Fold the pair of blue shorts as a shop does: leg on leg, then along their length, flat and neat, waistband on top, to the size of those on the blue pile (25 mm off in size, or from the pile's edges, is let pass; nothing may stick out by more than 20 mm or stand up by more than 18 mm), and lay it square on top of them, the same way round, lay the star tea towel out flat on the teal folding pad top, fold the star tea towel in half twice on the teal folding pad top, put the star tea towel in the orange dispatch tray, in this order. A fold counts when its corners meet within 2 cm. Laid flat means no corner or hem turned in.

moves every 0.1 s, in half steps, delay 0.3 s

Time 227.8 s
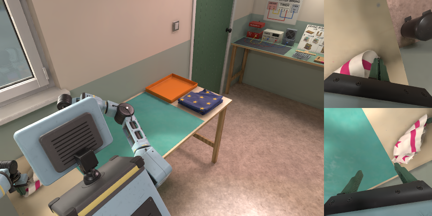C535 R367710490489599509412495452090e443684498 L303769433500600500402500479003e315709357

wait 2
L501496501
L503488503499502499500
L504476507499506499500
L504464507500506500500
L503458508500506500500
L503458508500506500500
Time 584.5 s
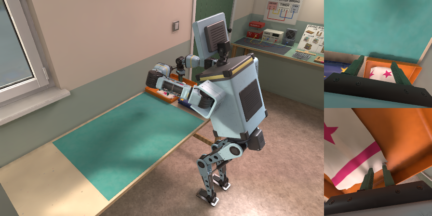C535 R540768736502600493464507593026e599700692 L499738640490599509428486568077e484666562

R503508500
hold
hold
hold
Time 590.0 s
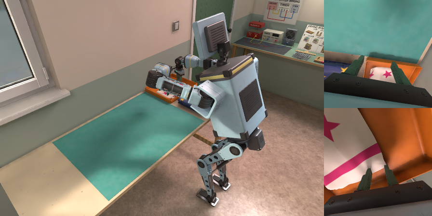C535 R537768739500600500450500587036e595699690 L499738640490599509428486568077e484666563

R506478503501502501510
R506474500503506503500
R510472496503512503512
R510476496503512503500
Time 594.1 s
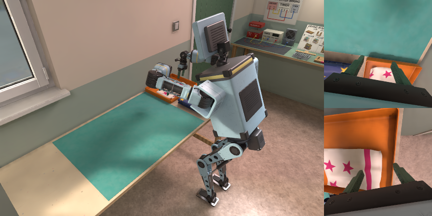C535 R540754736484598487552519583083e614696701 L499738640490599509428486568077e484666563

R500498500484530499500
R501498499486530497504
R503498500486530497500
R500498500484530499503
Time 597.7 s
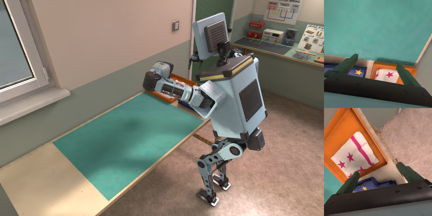C535 R570728722482598493588520543108e654689708 L500725622489599510428486568110e481659544

hold
hold
hold
hold
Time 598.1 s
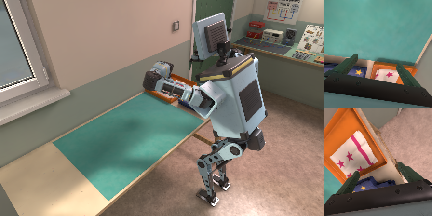C535 R571727722482598493588519544108e654689708 L500725622489599510428486568110e481658544

hold
hold
hold
hold
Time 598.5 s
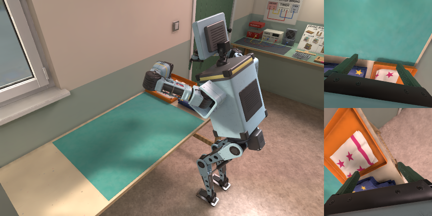C535 R571727722482598493588519544108e654689708 L500725622490599510428486568110e481658544

hold
hold
hold
hold
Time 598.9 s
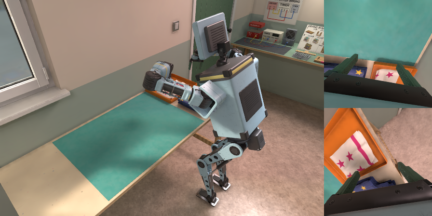C535 R571727722482598493588519544108e654689708 L500725622490599510428486568110e481658544

done
